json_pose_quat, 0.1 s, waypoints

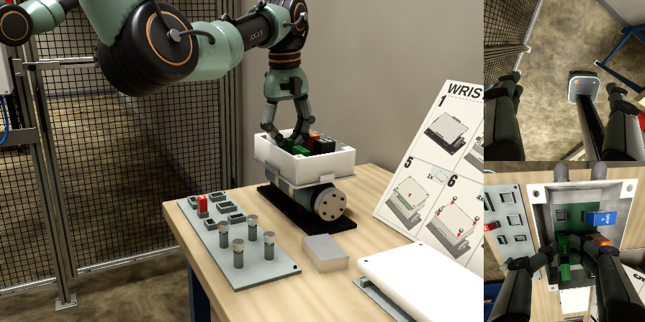R 464 -362 141, 8 -3 -100, 87 -49 8, 10, tips 0 -14 145, 12 13 146, -12 13 146. L 546 297 242, 0 0 -100, 0 -100 0, 126, tips 0 75 145, 12 -74 147, -12 -74 147. Base. Camera -212 -764 384, 74 57 -34, 61 -80 -1
{"right": {"position": [0.464, -0.362, 0.141], "rotation": [0.033, 0.863, 0.503, 0.028], "gripper": 0.010, "thumb": [0.000, -0.014, 0.145], "index": [0.012, 0.013, 0.146], "middle": [-0.012, 0.013, 0.146]}, "left": {"position": [0.546, 0.297, 0.242], "rotation": [0.000, 1.000, 0.000, 0.000], "gripper": 0.126, "thumb": [0.000, 0.075, 0.145], "index": [0.012, -0.074, 0.147], "middle": [-0.012, -0.074, 0.147]}, "base": [0.000, 0.000, 0.000]}

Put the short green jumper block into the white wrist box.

{"right": {"position": [0.464, -0.362, 0.139], "rotation": [0.040, 0.862, 0.505, 0.025], "gripper": 0.000, "thumb": [0.000, 0.008, 0.134], "index": [0.012, -0.004, 0.139], "middle": [-0.012, -0.003, 0.139]}, "left": {"position": [0.547, 0.297, 0.242]}}
